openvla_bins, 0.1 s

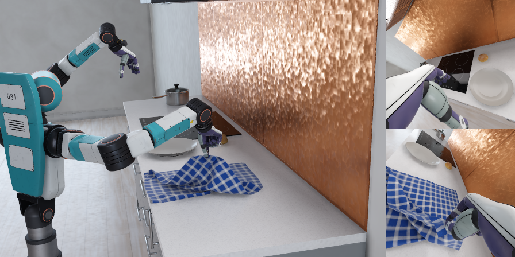R 52 97 1750, 5 96 26, 37 -26 89, 0, tips 15 44 120, 17 55 121, 7 33 70, -8 29 64, -17 31 56. L -294 -257 2183, 5 96 26, -56 24 -80, 93, tips 15 10 122, 21 -103 119, 4 -105 123, -13 -106 119, -28 -102 98. Camera 1615, -5 -96 -26

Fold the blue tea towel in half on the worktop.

136 120 143 128 130 129 0 128 128 128 128 128 128 128 128 128 128 128 128 128 128 128 128 128 128 128 128 128 255 128 128 128 128 128 128 128 128 128 128 128 128 128 128 128
